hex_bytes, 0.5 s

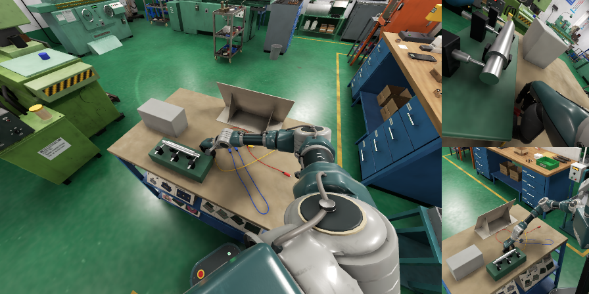R -76 684 472, -6 100 -7, -75 0 66, 15, tips 17 26 106, 17 68 108, 6 43 74, -10 40 66, -22 39 60. Base. Head -30 52. Camera 687, 0 79 61, 100 0 0

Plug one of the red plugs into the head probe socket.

7F07F4894800800800D9D800800800800800800800800800800800800800800800800800800800800
